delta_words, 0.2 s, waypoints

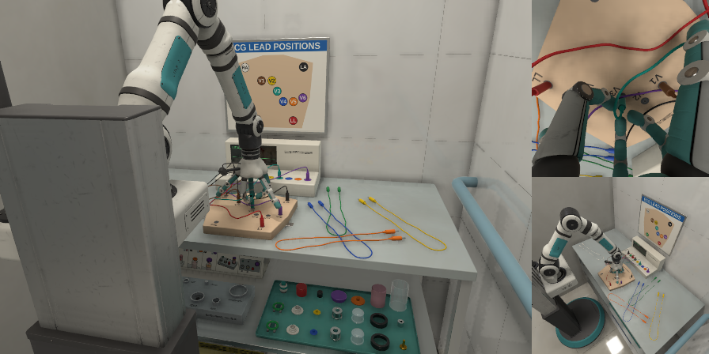R -57 504 1133, 0 100 0, 48 0 88, 20, tips 0 -18 133, 113 -37 129, 11 15 133, -10 14 133, -113 -36 130. Base. Camera 570, -1 35 94, 100 3 0

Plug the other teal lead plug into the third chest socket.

R right 0 close 2t500502500i500500500m500500500r501498500l500500499 B500500500
